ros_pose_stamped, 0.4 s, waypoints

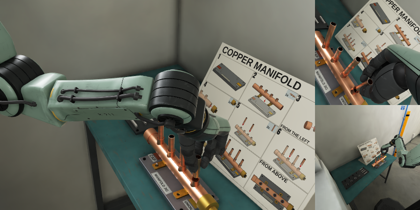R 314 -520 135, 0 0 -100, 100 -3 0, 5, tips 19 43 149, 30 68 149, 8 67 150, -13 52 67. Base. Camera -189 -780 641, 68 49 -54, 59 -81 0
pose: {position: {x: 0.3144, y: -0.5197, z: 0.1348}, orientation: {x: -0.716, y: -0.698, z: 0.000, w: 0.001}}
gripper: {position: 0.0051}
thumb: {thumb_x: 0.0189, thumb_y: 0.0432, thumb_z: 0.1486}
index: {index_x: 0.0304, index_y: 0.0676, index_z: 0.1495}
middle: {middle_x: 0.0077, middle_y: 0.0671, middle_z: 0.1499}
ring: {ring_x: -0.0135, ring_y: 0.0518, ring_z: 0.0675}
base: {forward: 0.0000, left: 0.0000, turn_left: 0.000}

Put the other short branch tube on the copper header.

pose: {position: {x: 0.3141, y: -0.5186, z: 0.1330}, orientation: {x: -0.716, y: -0.698, z: 0.000, w: -0.006}}
gripper: {position: 0.0000}
thumb: {thumb_x: 0.0188, thumb_y: 0.0515, thumb_z: 0.1463}
index: {index_x: 0.0296, index_y: 0.0639, index_z: 0.1485}
middle: {middle_x: 0.0076, middle_y: 0.0630, middle_z: 0.1480}
ring: {ring_x: -0.0135, ring_y: 0.0519, ring_z: 0.0675}
base: {forward: -0.0003, left: 0.0000, turn_left: 0.000}
